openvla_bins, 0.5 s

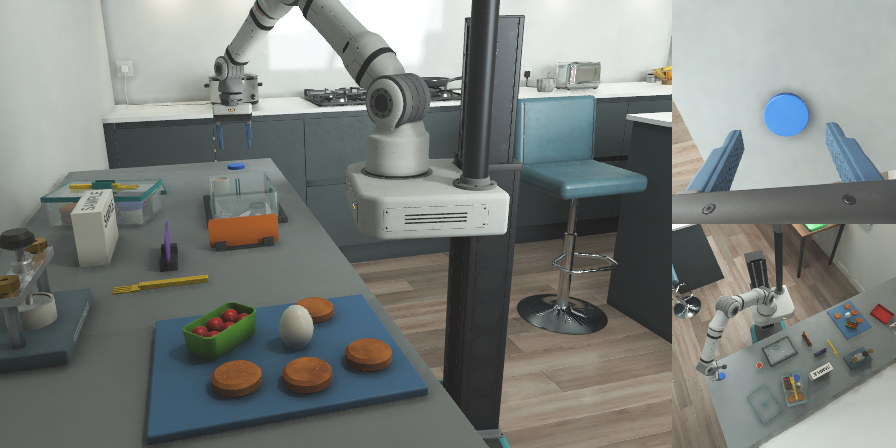R -306 -241 1718, 2 95 32, -100 4 -7, 72. Base. Camera 383, -2 -95 -32

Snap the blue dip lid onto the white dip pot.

127 155 139 128 128 129 158 128 128 128
